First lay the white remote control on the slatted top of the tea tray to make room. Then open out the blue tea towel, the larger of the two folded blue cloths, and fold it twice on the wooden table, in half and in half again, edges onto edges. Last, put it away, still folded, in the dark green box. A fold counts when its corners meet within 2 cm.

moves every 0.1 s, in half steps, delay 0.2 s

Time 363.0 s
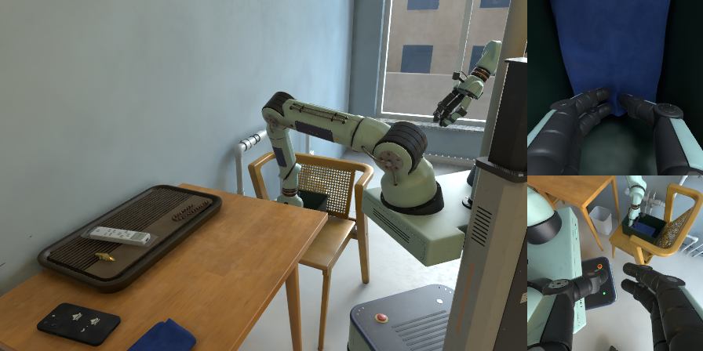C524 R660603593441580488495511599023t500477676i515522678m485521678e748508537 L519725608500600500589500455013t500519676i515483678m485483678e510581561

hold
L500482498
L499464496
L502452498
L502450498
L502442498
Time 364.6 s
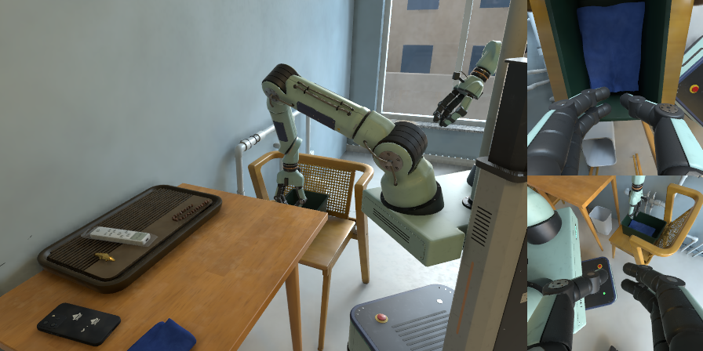C524 R660603593441580488495511599023t500477676i515522678m485521678e748508537 L520697607500600500589501454015t500519676i515482678m485482678e511558552

L502500500500494500500t500504500i500496500m500496500
L504500501500484500500t500507500i500492500m500492500
L506500503500470500500t500508500i500492500m500492500
L511500505500456500500
L513500506500448500500
L515498506500444500500e507498509
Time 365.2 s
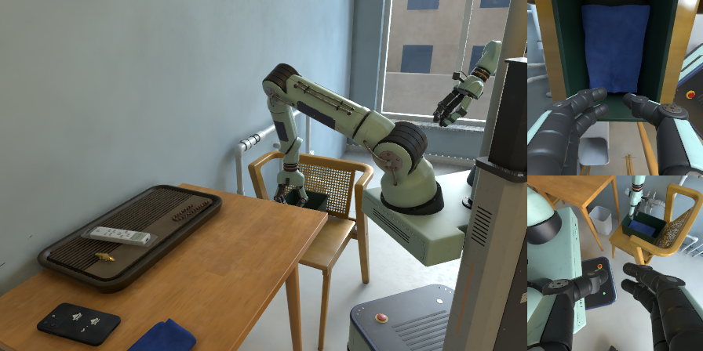C524 R660603593441580488495511599023t500477676i515522678m485521678e748508537 L521697607500600500595500469029t500527676i515475678m485475678e512557554

L515498506500442500500
L515500506500442500500
L513500508500442500500
L513500506500442500500
L513500506500442500500
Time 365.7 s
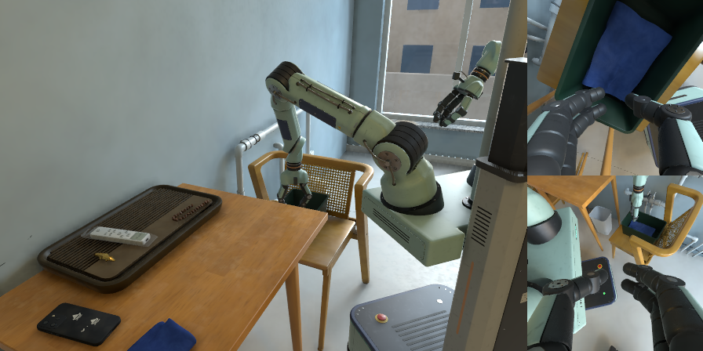C524 R660603593441580488495511599023t500477676i515522678m485521678e748508537 L525697609500600500598500519032t500528676i515474678m485474678e515556557

L515500506500442500500
L515500506500442500500e512496511
L515498504500442500500
L513500504500446500500
L511498507500450500500
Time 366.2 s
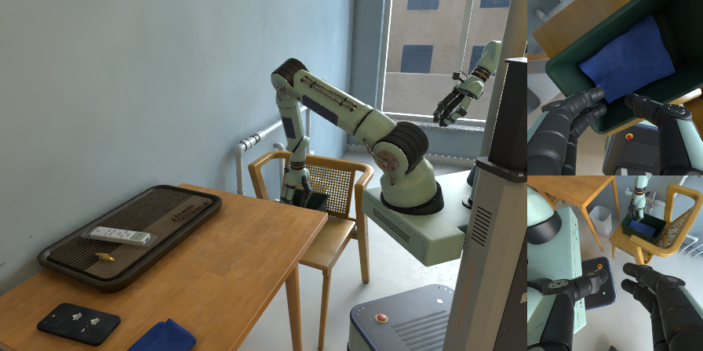C524 R660603593441580488495511599023t500477676i515522678m485521678e748508537 L528697610500600500575500566032t500528676i515474678m485474678e519555561

L511500505500458500500
L506500503500472500500
L504500501500484500500
hold
hold
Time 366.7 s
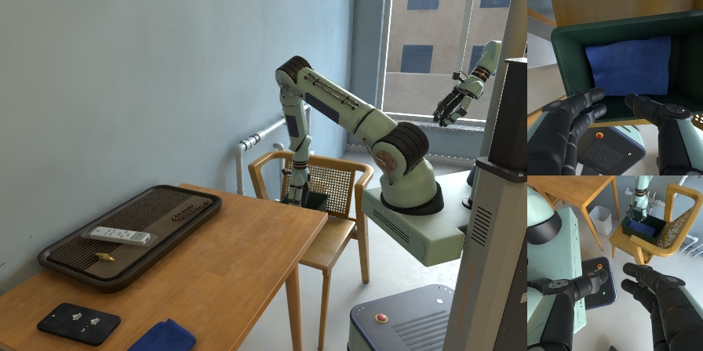C524 R660603593441580488495511599023t500477676i515522678m485521678e748508537 L531697611500600500548500588032t500528676i515474678m485474678e522553563

hold
L500520500
L500542500
L500556498e495540519
L500556498e495544519
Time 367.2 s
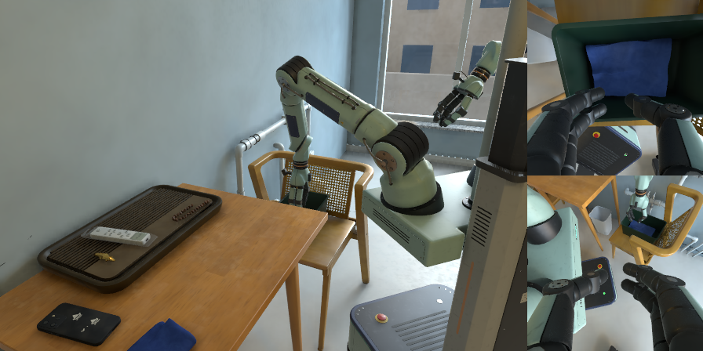C524 R660603593441580488495511599023t500477676i515522678m485521678e748508537 L531698612500600500545500589032t500528676i515474678m485474678e522554564

L500556498e497544519
L500558500
L500558500
L500556500502502502500
L500550500
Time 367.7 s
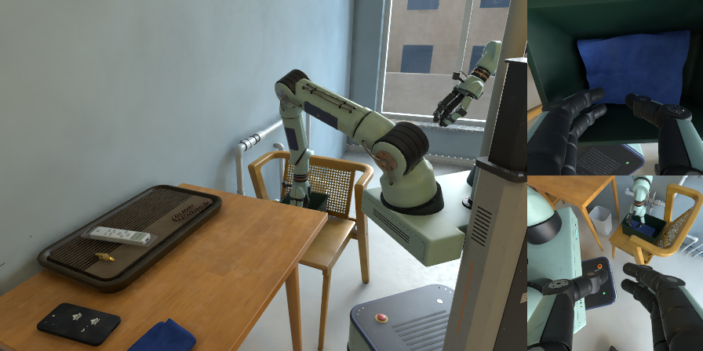C524 R660603593441580488495511599023t500477676i515522678m485521678e748508537 L531713611500600499545500589032t500528676i515474678m485474678e521566569

L500540498
L500524500500500500500
hold
hold
hold
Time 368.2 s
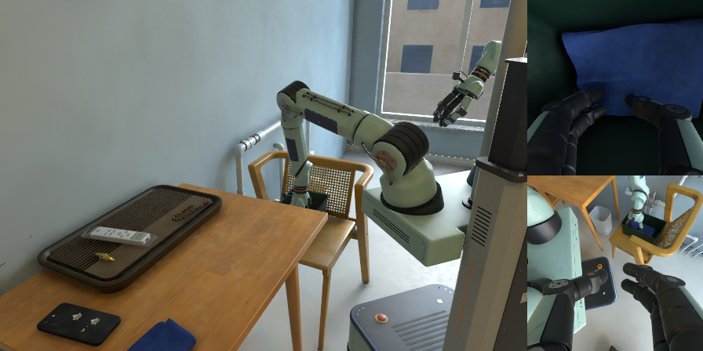C524 R660603593441580488495511599023t500477676i515522678m485521678e748508537 L531725611500600500546500589032t500528676i515474678m485474678e523575573

L500502498
L500506500e507502507
L500510500e510506511
L500512500e507508509
L500512500e505506505
